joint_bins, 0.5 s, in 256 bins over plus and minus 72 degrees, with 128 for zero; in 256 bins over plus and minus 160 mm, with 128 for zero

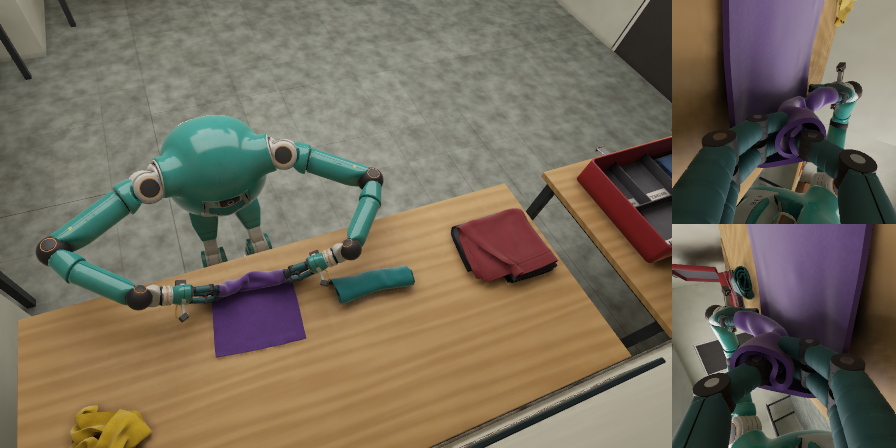R joints 76 87 -45 115 148 -40 118, 491 -106 850, 8 93 -37, -16 -35 -92, 0, tips 0 -9 145, 12 3 145, -12 5 147. L joints 82 79 -46 103 148 -55 113, 508 104 850, -8 -93 -36, 10 -37 92, 0, tips 0 11 146, 12 -4 146, -12 -6 147. Torso joints 279. Base. Camera 1116 -74 2130, -48 27 -83, 37 92 8

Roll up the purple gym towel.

139 130 117 129 125 130 165 0 128 128 128 128 128 128 128 128 128 137 130 119 129 126 130 163 0 128 128 128 128 128 128 128 128 128 128 128 128 128
